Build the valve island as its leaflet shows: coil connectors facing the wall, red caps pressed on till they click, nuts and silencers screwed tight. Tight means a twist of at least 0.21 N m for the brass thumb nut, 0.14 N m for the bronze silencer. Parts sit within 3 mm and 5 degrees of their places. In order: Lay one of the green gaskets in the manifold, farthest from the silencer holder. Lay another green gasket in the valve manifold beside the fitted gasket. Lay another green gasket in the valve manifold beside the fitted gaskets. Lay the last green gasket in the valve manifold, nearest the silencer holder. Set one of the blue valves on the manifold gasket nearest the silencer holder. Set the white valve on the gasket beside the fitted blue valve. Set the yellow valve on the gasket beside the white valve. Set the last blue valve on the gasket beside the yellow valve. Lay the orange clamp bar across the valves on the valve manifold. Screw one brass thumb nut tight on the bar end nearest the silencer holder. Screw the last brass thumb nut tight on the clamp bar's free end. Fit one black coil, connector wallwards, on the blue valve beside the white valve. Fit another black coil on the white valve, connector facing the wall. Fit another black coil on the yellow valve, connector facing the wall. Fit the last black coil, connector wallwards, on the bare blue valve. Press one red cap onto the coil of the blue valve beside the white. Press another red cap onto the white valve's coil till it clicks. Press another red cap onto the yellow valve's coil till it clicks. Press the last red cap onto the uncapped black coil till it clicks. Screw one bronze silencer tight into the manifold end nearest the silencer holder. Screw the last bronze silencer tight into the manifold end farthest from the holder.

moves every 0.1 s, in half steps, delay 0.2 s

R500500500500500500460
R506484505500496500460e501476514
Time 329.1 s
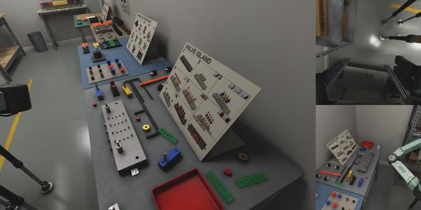C540 R334597287500600500444500583120e376574357

R517460514500490500460e499438534
R536450534500482500460e501412572
R561460558500472500460e499410611
R580478573500464500460e496426629
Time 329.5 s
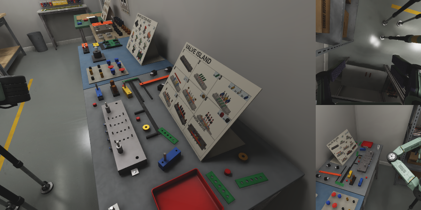C540 R338590290500600500438500578102e376563365

R586490578499462502460e495462621
R586498578500462500460
R585500579500462500468
R585500579502462501500e488498593
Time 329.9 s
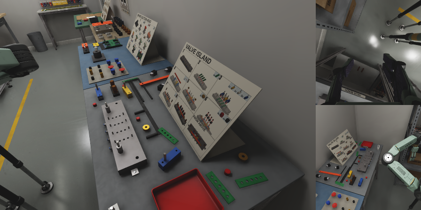C540 R356587307500600500419500558065e375553391

R586500581502462501500e475482592
R584500577501464498500e473484580
R584500577501464498500
R587500579501462498500
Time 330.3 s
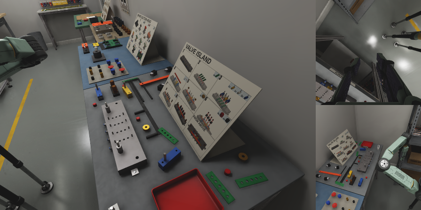C540 R374587324499600500406500534042e371552410

R587500579501462498500
R585500579501462498500
R585500579500462500500
R587500579500462500500
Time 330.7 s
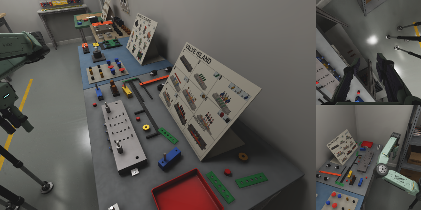C540 R392587341500600500400500506042e366553423

R586500578501462498500
R586500578501462498500
R586500581501462498500
R586500578501464498500
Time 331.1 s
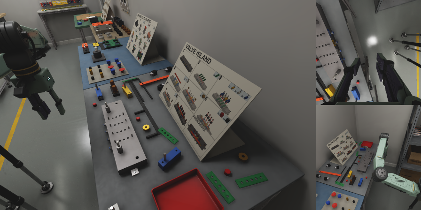C540 R411587358499600500403499478042e363554429

R587500579501462498500
R581500574501464498500
R574500565501468498500
R560500553503474497500
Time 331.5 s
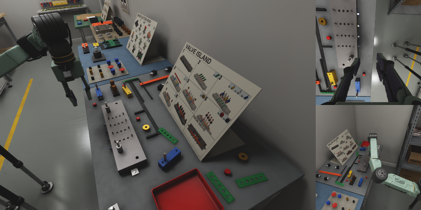C540 R429587375499600499412499452042e363554429

R547498541503480497500
R528498522500488497500
R512500508
R503500500501500498500
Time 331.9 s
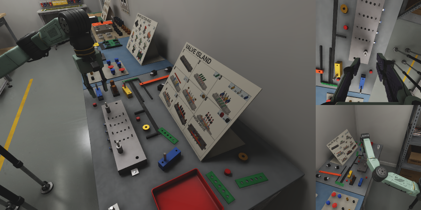C540 R439587385499600499421499438042e364554426

hold
hold
B501499500
B503496499
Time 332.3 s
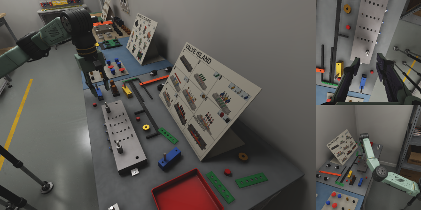C540 R439587385500600500421500439042e364554426

B507491497
R501502498 B511486496
B514481495
B517477493
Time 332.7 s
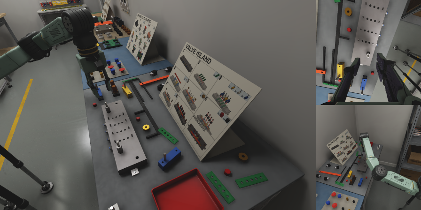C540 R445587381500600500420500439042e369554424

B519474492
B522470491
B525467490
B527464490
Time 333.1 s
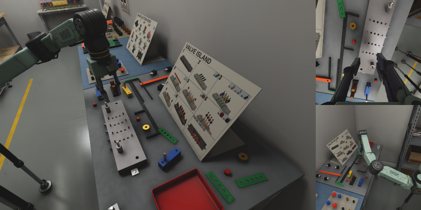C540 R459587371500600500419500441042e384554417

B528461489
B530459488
B531458487
B532457487
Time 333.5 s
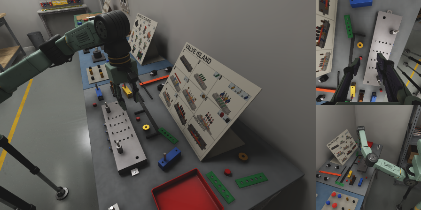C540 R477587359500600500417500444042e405554405

B533455487
B534455487
B533456487
B532457488
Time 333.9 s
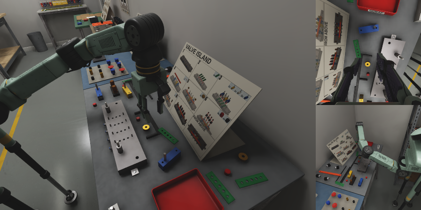C540 R500587341500600500415500447042e429554391

B531457488
B529460488
B528462489
B526465490
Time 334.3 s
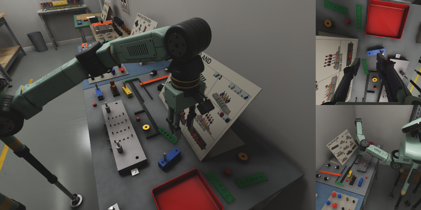C540 R523587322500600500413500451042e452554376

B523469491
B521472491
B518476493
B516479494
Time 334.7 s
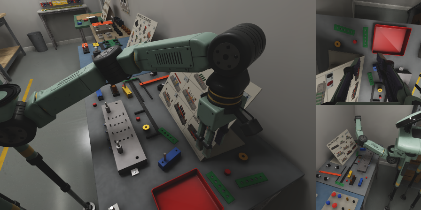C540 R536587311500600500412500453042e469554364

B513483495
B509488496
B506492498
hold
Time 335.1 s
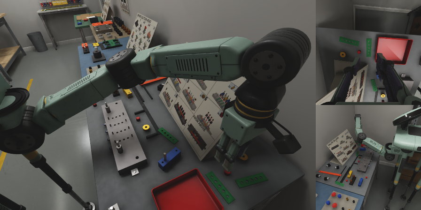C540 R544587303500600500411500454042e478554358

hold
hold
hold
hold
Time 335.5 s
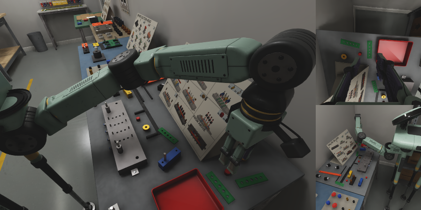C540 R545587303500600500411500454042e479554357

R498524499
R496550499
R496574499
R494586500
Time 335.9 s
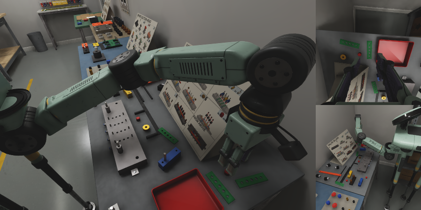C540 R544594302500600500411500454042e479556359

R496582499
R497576500
R498560499
R500544500
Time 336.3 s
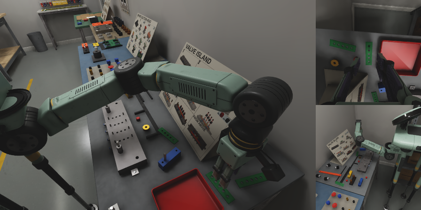C540 R543611302500600500411500454042e480564364

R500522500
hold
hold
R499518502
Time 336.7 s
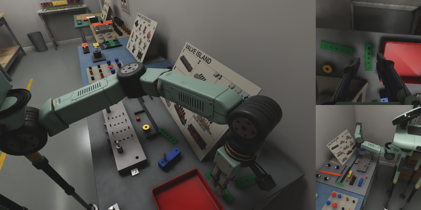C540 R543615302500600500411500454042e480567365

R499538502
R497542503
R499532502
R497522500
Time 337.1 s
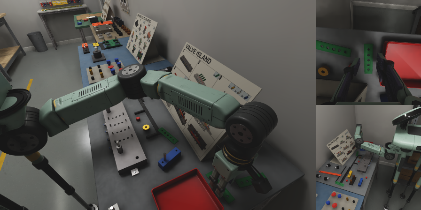C540 R543621302500600500411500454042e480570366

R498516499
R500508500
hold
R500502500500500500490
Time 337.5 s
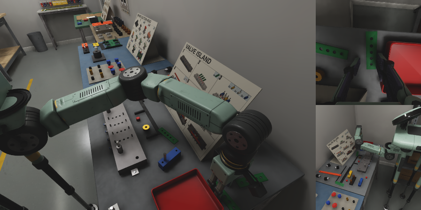C540 R543624302500600500411500454042e480572367

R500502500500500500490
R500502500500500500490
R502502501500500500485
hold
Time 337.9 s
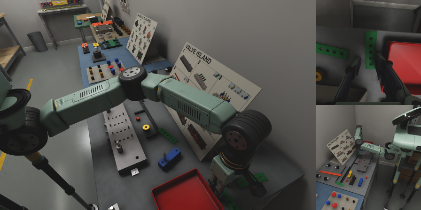C540 R543624302500600500411500454031e480572367

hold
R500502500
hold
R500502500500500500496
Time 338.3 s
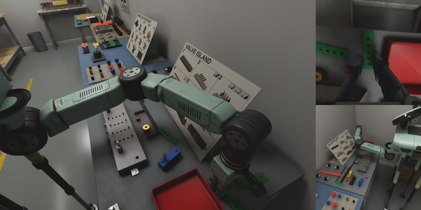C540 R543624302500600500411500454026e480572367

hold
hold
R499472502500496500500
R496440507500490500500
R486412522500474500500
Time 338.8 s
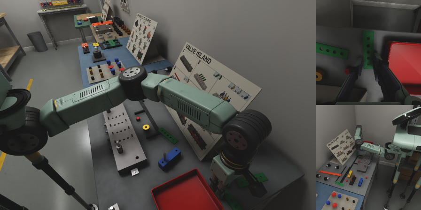C540 R543623303500600500412500453025e480571367

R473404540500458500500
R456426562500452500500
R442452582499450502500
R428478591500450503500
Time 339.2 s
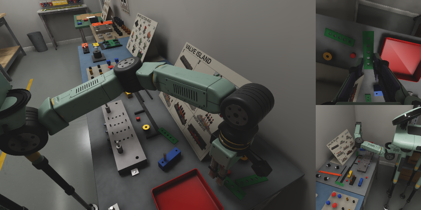C540 R539606309501600500424501435025e474561373

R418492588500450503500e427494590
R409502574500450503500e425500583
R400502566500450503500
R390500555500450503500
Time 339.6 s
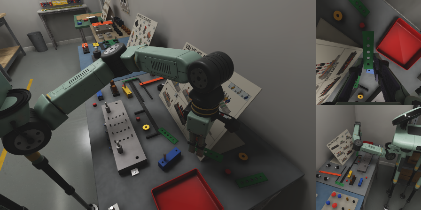C540 R523602327501600500452501412025e458558392

R385500546500450503500
R386502539500450503500
R383502533499450502500
R383502530499452502500
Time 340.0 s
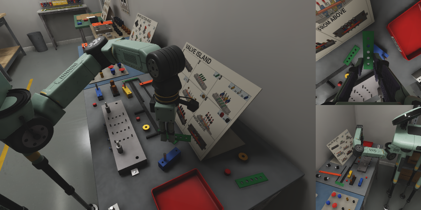C540 R499602338501600500488501401025e437555406

R384508529499450504500
R398522525499454504500
R415534521500460503500
R444542512499474502500
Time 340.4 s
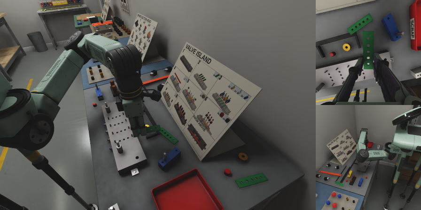C540 R475603344501600500524500403025e414553413

R471542506499488502500
R490526502
hold
hold
